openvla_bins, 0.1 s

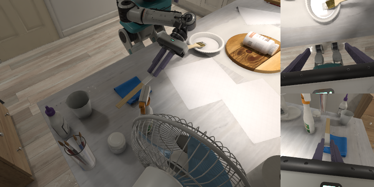R 55 -91 787, -58 81 5, -71 -53 47, 21. L 246 -530 995, 4 64 77, -79 49 -37, 128. Camera 658, -4 -64 -77

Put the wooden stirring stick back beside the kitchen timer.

114 141 124 126 128 130 1 128 128 128 128 128 128 255
